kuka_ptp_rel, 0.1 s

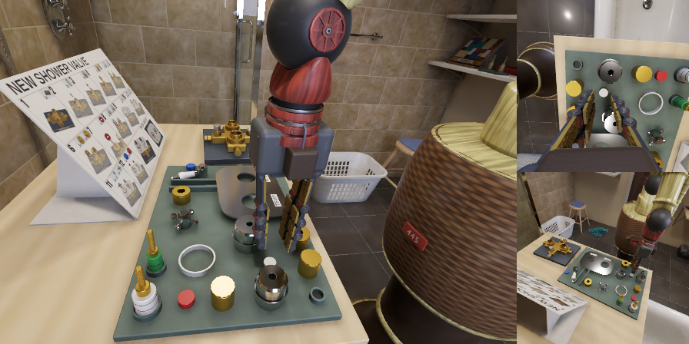R joints -4 13 39 100 0 28 -88, 520 33 90, 0 0 -100, 100 4 0, 30. Torso joints 255. Camera 631 310 372, -23 -83 -51, -97 22 8

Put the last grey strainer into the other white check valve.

PTP_REL {A1 0.01, A2 0.48, A3 0.20, A4 -0.30, A5 -0.04, A6 -0.34, A7 0.29}
